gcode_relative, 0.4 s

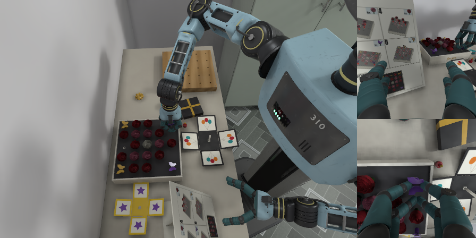R 336 -300 839, 2 7 -100, -94 34 0, 8, tips 18 -13 130, 19 12 131, -19 6 130, -19 -4 130. L 275 63 886, 80 -54 -26, -56 -83 0, 112, tips 19 66 131, 19 -66 131, -19 -66 131, -19 66 131. Base. Camera 483 142 1642, -20 -49 -85, -92 39 -1

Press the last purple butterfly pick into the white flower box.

T1 G91 G1 X-0.3 Y-0.9 Z-6.2 A0.0 B0.0 C0.0 S0.0
